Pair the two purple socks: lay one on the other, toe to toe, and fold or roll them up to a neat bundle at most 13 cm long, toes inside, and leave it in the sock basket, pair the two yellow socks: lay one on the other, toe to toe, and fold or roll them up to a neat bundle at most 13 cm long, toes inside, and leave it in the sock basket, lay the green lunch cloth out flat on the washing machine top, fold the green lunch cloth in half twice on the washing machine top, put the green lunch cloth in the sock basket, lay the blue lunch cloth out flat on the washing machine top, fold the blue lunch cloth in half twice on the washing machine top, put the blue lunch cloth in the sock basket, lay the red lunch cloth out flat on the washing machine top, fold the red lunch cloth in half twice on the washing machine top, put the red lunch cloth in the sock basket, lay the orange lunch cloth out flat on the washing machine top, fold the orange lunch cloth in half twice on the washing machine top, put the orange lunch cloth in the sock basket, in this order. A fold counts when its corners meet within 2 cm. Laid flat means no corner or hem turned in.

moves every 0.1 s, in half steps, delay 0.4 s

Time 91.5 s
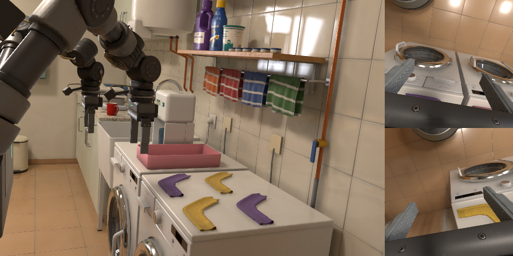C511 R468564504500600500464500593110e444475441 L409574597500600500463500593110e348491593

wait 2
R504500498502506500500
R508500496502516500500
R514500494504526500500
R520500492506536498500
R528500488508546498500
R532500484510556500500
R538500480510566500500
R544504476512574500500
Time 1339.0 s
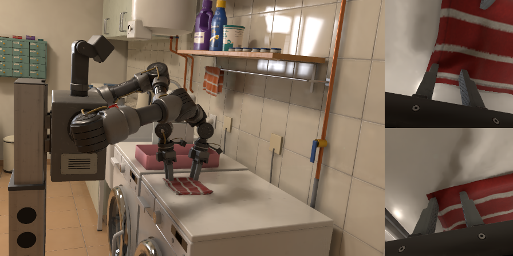C511 R513630646485598488534494406037e493544600 L487630637518598497535491407036e464523686

hold
R500496498 L500496498
R500490498 L500492498
R500484496 L500484496
R500480494 L500480496
R502480494 L502480494
R502482494 L504482494e492482492
R504486490 L504484490
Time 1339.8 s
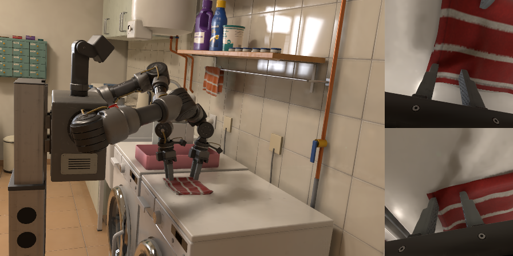C511 R513628646485598488534494406037e493543600 L487628637518598497535491407036e463522686

R504486486 L506488488502500500503
R506488482502500500500 L508488484504502500500
R508488478504500500500 L510490482506502500500
R510490474506500502500 L514490480508500500500
R510490474506500502503 L514492480508498500500
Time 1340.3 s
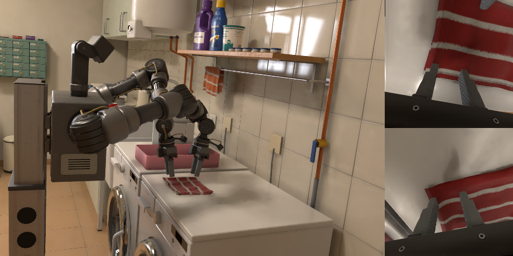C511 R514624644485598488534494406037e494539597 L488624635518598498535492407038e462518684

R508492476506500502500 L512492480508500500500
R508494480504500502500 L510492484506500500500
R506496484504500502500 L508494488504500500500
R504496490 L506496492504500500500
hold
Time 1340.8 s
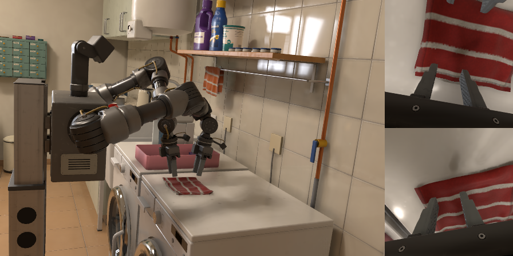C511 R516621638485599493534498406040e501536587 L491621630518598504534497406039e463517675

R500498498
L500500500
hold
hold
R502506494 L502506494
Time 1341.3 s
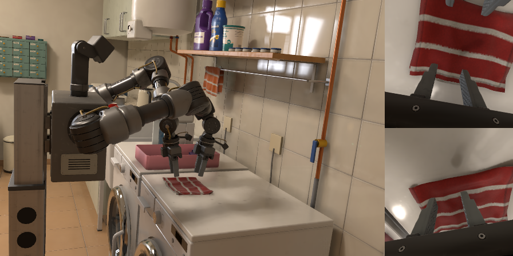C511 R517621635484599495534500406040e503535583 L492621628518598507534500406039e464516670

R504512488 L506512488
R506520480 L510518480
R508524474 L512522474
R506526476 L510524476
R506522482 L508524482
R502518490 L504520490
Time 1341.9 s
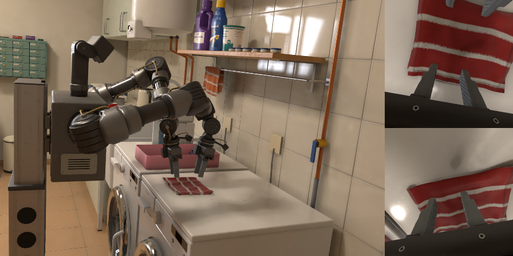C511 R517622634484599494534500406040e505536581 L493622626518598507534500406039e465518668

R502516496 L500516498
R500514500 L500512500
R500510502 L500510500
R500508502 L500508500
R500506500 L500506500
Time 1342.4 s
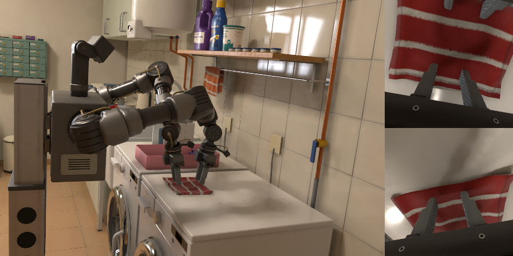C511 R519628629484599494534500406040e508539578 L495628622517598507534500406039e468523664

R498504500 L500504500
R498502500 L500504500
R500502500
hold
R500502500500500500494 L500502500500500500497
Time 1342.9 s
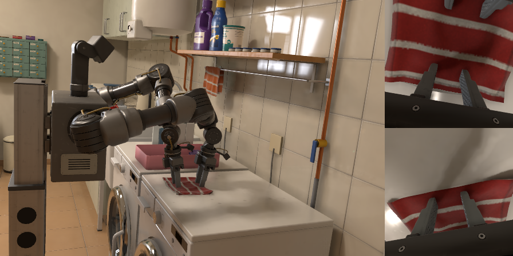C511 R519630629484599494534500406040e508540578 L495630622518598507534500406039e469524664

hold
hold
hold
hold
hold
R500502500500500500497 L500502500500500500495
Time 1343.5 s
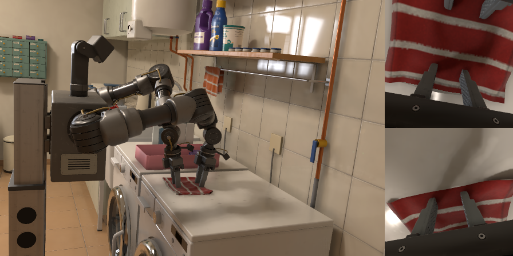C511 R519630630484599494534500406039e508540578 L495630622518598507534500406037e469524664

hold
hold
hold
R500502500500500502495 L500502500500500500496
hold
hold
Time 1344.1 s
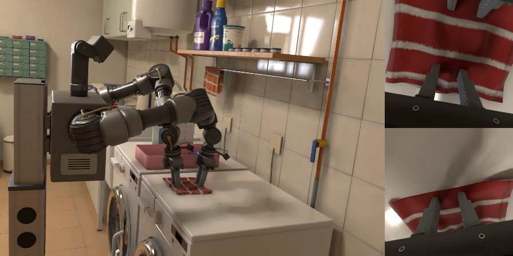C511 R519630630484599494534500406031e508540578 L495630622518598507534500406031e469524664

hold
R500502500500500500496 L500502500500500500496
hold
hold
hold
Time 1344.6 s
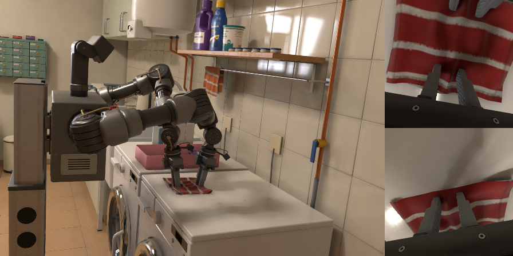C511 R519630630483598494534500406026e508540578 L495630622518598507534500406027e469524664

R500502500500500500496 L500502500500500500495
hold
hold
hold
hold
hold
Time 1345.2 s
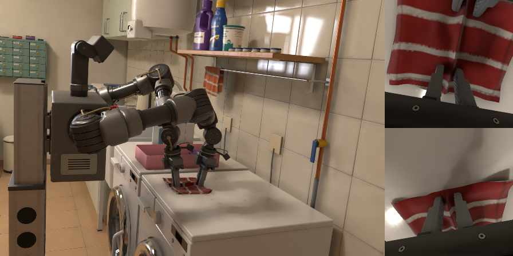C511 R519630629484598494534500406019e508540578 L495630622518598507534500406019e469524664

R500502500500500500505 L500502500500500500506
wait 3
R500502500500500500505 L500502500500500500504
hold
R500502500500500500504 L500502500500500500505
hold
hold
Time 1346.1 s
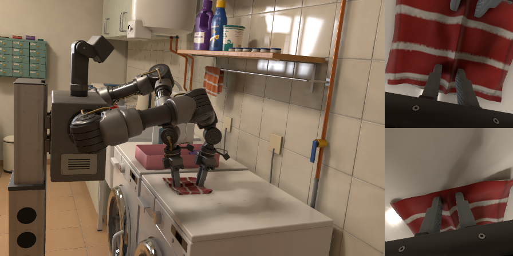C511 R519630629484599494534500406029e508540578 L495630622518598507534500406028e469524664

hold
R500502500500500500505 L500502500500500500505
hold
hold
hold
R500502500500500500505 L500502500500500502504
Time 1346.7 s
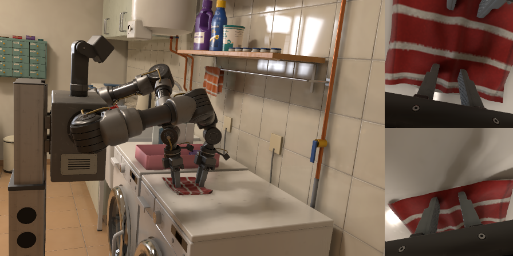C511 R519630629484599494534500406037e508540578 L495630622518598507535500406038e469524664

Le500496498
R502500500500500500497 L500500500500500500500
R502496500 L500498500
R502494500 L500494502500500498500
R502490502502500498500 L500488502
R504492502502500496500 L500486500500500498500
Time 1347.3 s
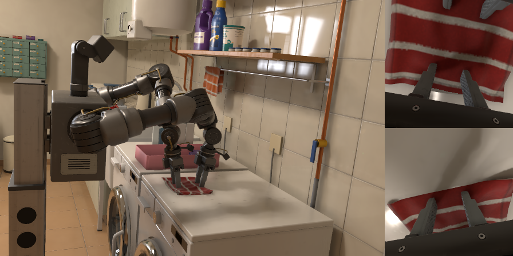C511 R519630630484599494534500406042e508540578 L495630622518598507535500406042e469524663

R508494502502500494500 L500488500
R510498502502500494500
R512500504502500492500 L500498500
R510500504502500492500
R508500504502500494500
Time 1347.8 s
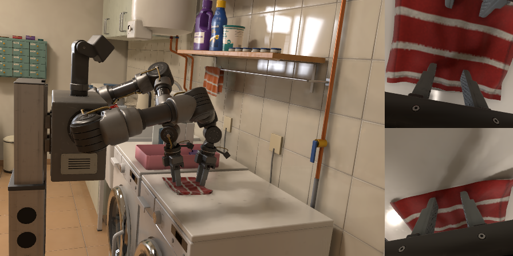C511 R520629630486599495534500406039e508539578 L495628622519598507535500406042e468522664

hold
R502504500
R502508500
R500510500
R500508500
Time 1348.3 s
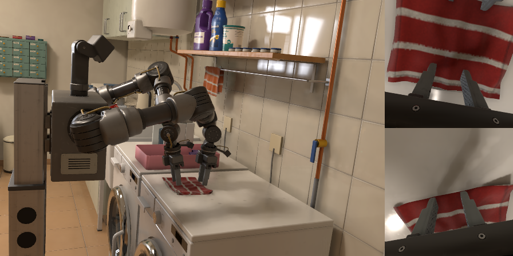C511 R522629631491600497534500406039e508538577 L495628622519598507535500406042e468522664

R498508500
hold
hold
R500502500500498500497
hold
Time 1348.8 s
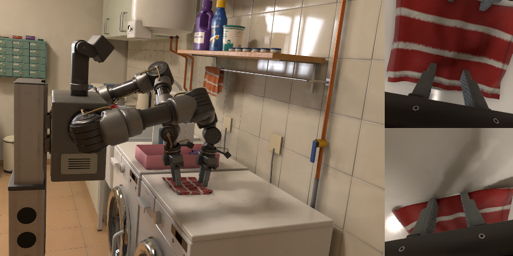C511 R522631631491600497534500406039e508540577 L495628622519598507535500406042e468522664

hold
hold
R500502500500500500496
hold
R500502500500500500497
hold
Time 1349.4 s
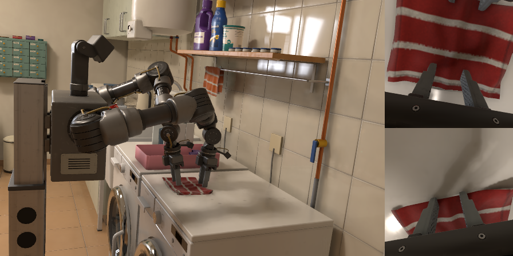C511 R522631631491600497535500406036e508540577 L495628622519598507535500406042e468522664

R500502500500500500496
hold
R498502502500500500497
hold
R500502500502500500496
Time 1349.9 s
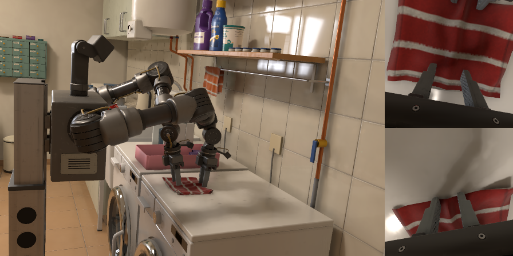C511 R522631631492600497535500406026e508540577 L495628622519598507535500406042e468522664

R500502500
hold
hold
hold
hold
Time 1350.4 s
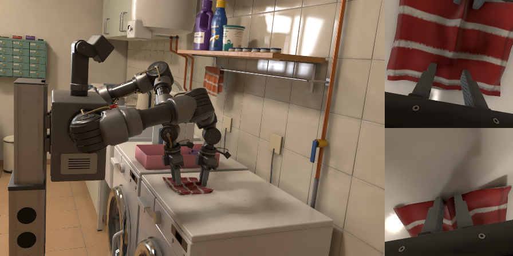C511 R522631631492600497535501406019e509540577 L495628622519598507535500406042e468522664

hold
R500502500500500500496
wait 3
R500502500500500500496
hold
hold
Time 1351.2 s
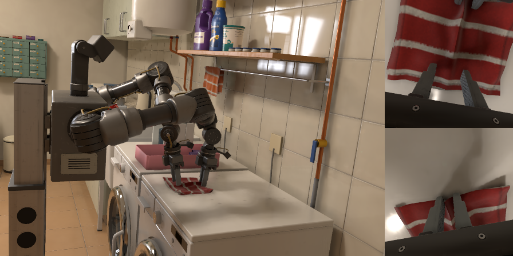C511 R522631631492600498535501406015e509540577 L495628622519598507535500406042e468522664

hold
R500502500500500500497
hold
hold
hold
R500502500500500500497
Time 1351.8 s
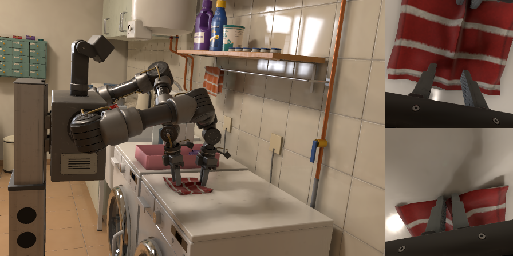C511 R522631631492600498535501406011e509540577 L495628622519598507535500406042e468522664

hold
R502502500500500500503
hold
R500502500500500500495
hold
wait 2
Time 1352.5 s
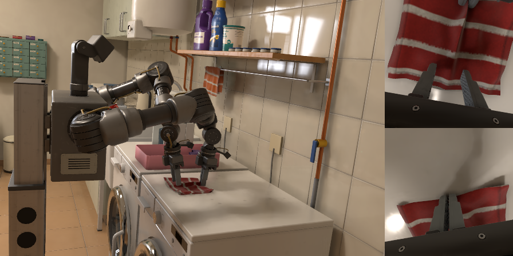C511 R522631631491600498535501406004e508540577 L495628622519598507535500406042e468522664

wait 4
R500500500
R500498500498500502500
R500494500498500504500
R500490500498500506500
R500486498496500508500
R500484498496500510500
R500484500496500512500
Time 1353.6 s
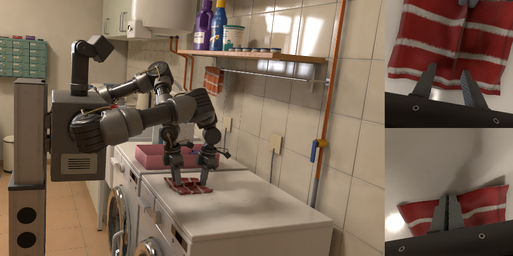C511 R522630631490599497535500406003e508540578 L495628622519598507535500406042e468522664

R500486500496500510500
R500488502496500508500
R500492500498500506500
R500494500
hold
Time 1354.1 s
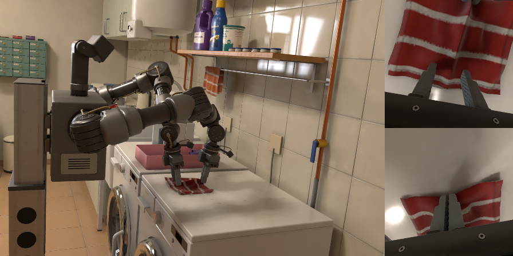C511 R522627631482598494535501406003e506539581 L495628622519598507535500406042e468522664

hold
hold
R498498500498500502500 L500498500
R498496500 L502496500500500500503
R498490500498500504500 L504494500
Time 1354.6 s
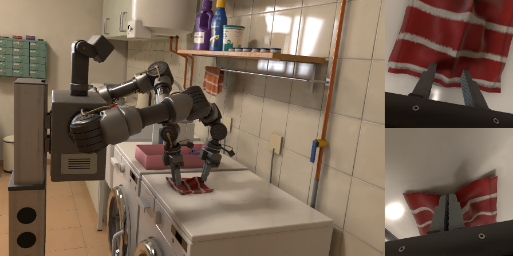C511 R523625631479598493535501406003e505539583 L495628622519598507535500406042e468522664

R498486500 L506494500500500502500
R498482500500500504500 L508492500
R500482500498500506500 L510492502500500502500
R500482500498500506500 L508492500498500502500
R498484500498500504500 L508494502
R498488500498500504500 L506494500500500502500
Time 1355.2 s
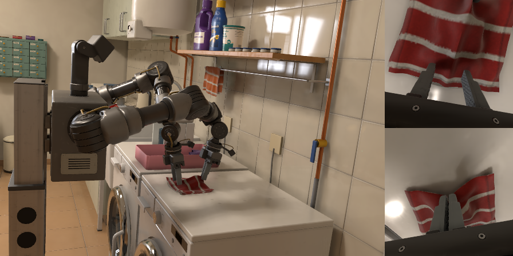C511 R522623631477597492535500406003e503538585 L496627622518598507534500406045e467521664

R498492498 L504496500500500502500
R500496498
hold
hold
hold
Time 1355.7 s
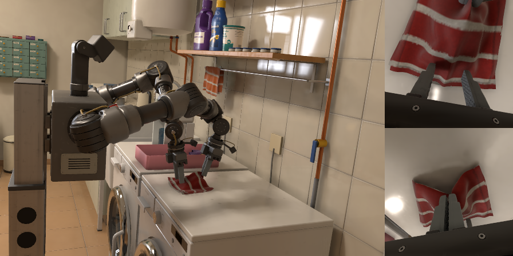C511 R522620631473596490535500406003e501537588 L498625622517598506535500406045e467521665

hold
L500504500500500502500
L502510502498500506500
L504514502498500508500
L504516504498500506497
R500502500 L502516502498500504500
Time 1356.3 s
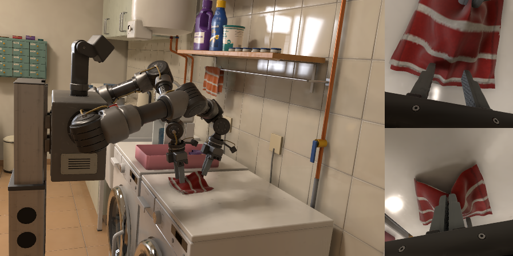C511 R522619631472596490534500406003e501537588 L498625622516599506534500406045e467521665

L500514502498500502493
R498502500 L498512500
R500502500 L498510500
R500502500 L500508500
R500502500 L500506500
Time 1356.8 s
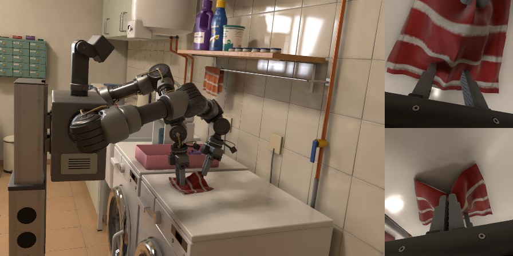C511 R522620631472596490534500406003e501537588 L499629623511599504534500406038e469525666

R500502500 L500506500
R500502500
L500504500500500500496
R500502500
hold
